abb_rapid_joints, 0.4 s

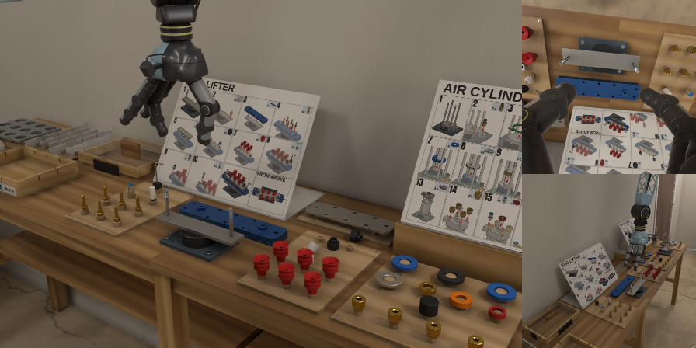R joints 11 56 14 118 -59 14 -34, 595 18 1034, 0 0 -100, 0 100 0, 80, tips 0 -53 176, 30 123 158, 0 50 178, -30 123 158. Torso joints 865. Base. Camera -279 -722 1381, 79 50 -36, 53 -85 -1
MoveAbsJ [10.7,55.5,14.5,118.1,-59.0,14.0,-34.2], vmax, fine, tool0;
g_MoveTo 79.8;
Set_thumb [0.0,-53.3,175.9];
Set_index [30.3,123.1,158.5];
Set_middle [0.0,49.8,178.1];
Set_ring [-30.3,123.1,158.5];
Set_torso [864.7];
Set_base [0.0,0.0,0.0];

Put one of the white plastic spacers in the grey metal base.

MoveAbsJ [18.5,57.8,16.1,115.0,-59.2,15.9,-41.5], vmax, fine, tool0;
g_MoveTo 68.8;
Set_thumb [0.0,-47.5,175.5];
Set_index [30.3,125.0,156.6];
Set_middle [0.0,42.1,177.7];
Set_ring [-30.3,125.0,156.6];
